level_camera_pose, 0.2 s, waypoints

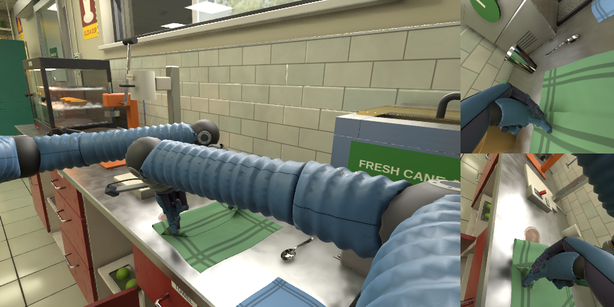R -136 374 615, 21 98 -4, 1 4 100, 2, tips 17 28 145, 15 56 141, 6 35 72, -9 32 63. L 19 374 746, -4 100 9, -100 -4 5, 2, tips 16 -29 145, 16 -56 141, 6 -36 73, -9 -34 63. Camera 1301, 0 27 96, 100 -1 0
R466593404521598496501504600002t500500500i500500500m500500500r500500500 L505593437496600509400496505002t500500500i500500500m500500500r500500500

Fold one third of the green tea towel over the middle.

R466592404521598496501504600033t498479498i500521501m500499507r500499506 L505592437496600509400496505034t499522499i499481501m500502505r500502507
